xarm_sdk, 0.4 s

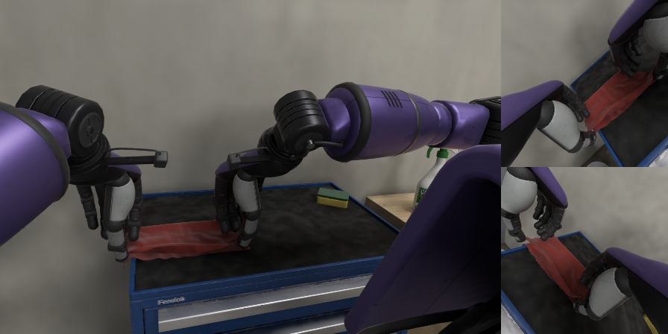R 681 355 34, 4 1 -100, 96 26 4, 44, tips 26 47 217, 37 117 220, 7 117 219, -22 118 213, -48 122 191. L 679 603 39, 4 -2 -100, -99 16 -4, 44, tips 27 -47 217, 36 -117 220, 7 -118 219, -22 -118 212, -48 -121 191. Camera 12 541 431, 90 -29 -32, -29 -96 5
right.set_servo_cartesian([680.7, 354.8, 33.9, 177.8, 0.1, 105.2])
right.set_gripper_position(223)
right.move_thumb(26.2, 46.6, 217.4)
right.move_index(36.6, 116.8, 219.7)
right.move_middle(6.9, 117.0, 219.2)
right.move_ring(-21.7, 118.3, 212.9)
right.move_little(-48.3, 121.7, 191.2)
left.set_servo_cartesian([679.0, 602.9, 39.5, -177.5, -0.5, -99.5])
left.set_gripper_position(224)
left.move_thumb(26.5, -46.8, 217.4)
left.move_index(36.4, -116.9, 219.6)
left.move_middle(6.8, -117.5, 219.2)
left.move_ring(-21.8, -118.0, 212.4)
left.move_little(-48.1, -121.3, 191.0)

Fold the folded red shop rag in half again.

right.set_servo_cartesian([675.5, 353.4, 37.3, 180.8, -0.2, 105.2])
right.move_thumb(26.1, 46.7, 217.4)
right.move_index(36.6, 117.6, 219.3)
right.move_middle(6.6, 117.5, 219.2)
right.move_ring(-21.7, 118.4, 212.8)
right.move_little(-48.0, 121.1, 191.5)
left.set_servo_cartesian([675.3, 602.9, 43.3, -180.8, -0.1, -99.9])
left.move_thumb(26.6, -46.3, 217.5)
left.move_ring(-21.8, -117.9, 212.4)
left.move_little(-48.5, -121.5, 191.3)
